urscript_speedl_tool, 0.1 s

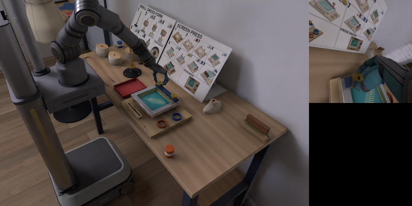R 28 680 984, -1 100 1, 95 1 -31, 23, tips 12 20 104, 17 55 105, 4 57 104. Base. Camera 762, 0 64 77, 100 0 0

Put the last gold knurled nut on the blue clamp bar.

speedl(in_tool([-0.002, 0.003, 0.004, 0.02, 0.00, 2.09]), a=5)
rq_move(229)
set_thumb([0.000, 0.000, 0.000])
set_index([0.000, 0.000, 0.000])
set_middle([0.000, 0.000, 0.000])
set_base([0.000, 0.000, 0.00])
